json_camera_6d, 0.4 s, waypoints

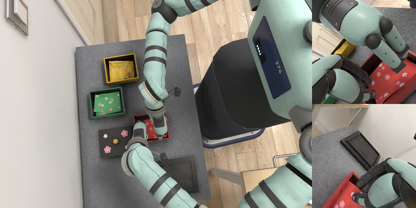R 20 89 860, 2 21 98, 13 97 -21, 10, tips 13 28 104, 18 51 105, 4 50 105. L -48 103 864, 2 21 98, 13 97 -21, 10, tips 13 -28 105, 18 -50 106, 4 -51 106. Base. Camera 918, -2 -21 -98
{"right": {"position": [0.020, 0.089, 0.860], "rotation": [0.992, -0.126, 0.011, 0.126, 0.970, -0.207], "gripper": 0.010, "thumb": [0.013, 0.028, 0.104], "index": [0.018, 0.051, 0.105], "middle": [0.004, 0.050, 0.105]}, "left": {"position": [-0.048, 0.103, 0.864], "rotation": [0.992, -0.127, 0.006, 0.125, 0.970, -0.209], "gripper": 0.010, "thumb": [0.013, -0.028, 0.105], "index": [0.018, -0.050, 0.106], "middle": [0.004, -0.051, 0.106]}, "base": [0.000, 0.000, 0.000]}

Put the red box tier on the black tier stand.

{"right": {"position": [0.011, 0.052, 0.855], "rotation": [0.992, -0.126, 0.010, 0.126, 0.970, -0.207], "gripper": 0.013, "thumb": [0.013, 0.026, 0.104], "index": [0.018, 0.051, 0.106], "middle": [0.004, 0.053, 0.105]}, "left": {"position": [-0.044, 0.117, 0.841], "rotation": [0.992, -0.127, 0.005, 0.125, 0.970, -0.209], "gripper": 0.013, "thumb": [0.013, -0.026, 0.105], "index": [0.018, -0.053, 0.106], "middle": [0.004, -0.053, 0.106]}, "base": [0.000, 0.000, 0.000]}
